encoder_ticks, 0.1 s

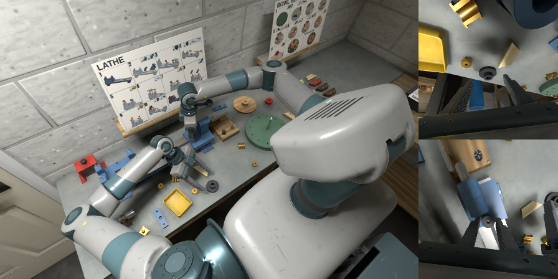R joints 78 23 -90 98 -102 87 14, 591 -62 101, 0 0 -100, -88 48 0, 40. L joints 53 30 -75 109 95 -79 112, 383 0 60, -49 -42 -76, 65 -76 0, 80. Torso joints 807. Base. Camera 48 221 926, 47 -34 -82, -56 -83 1
2933,2313,1026,3162,887,3035,2204,40,2651,2385,1192,3292,3127,1152,3327,80,807,0,0,2048

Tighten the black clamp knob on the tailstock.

2949,2313,1004,3161,900,3018,1859,40,2651,2385,1192,3293,3127,1152,3327,80,807,0,0,2048
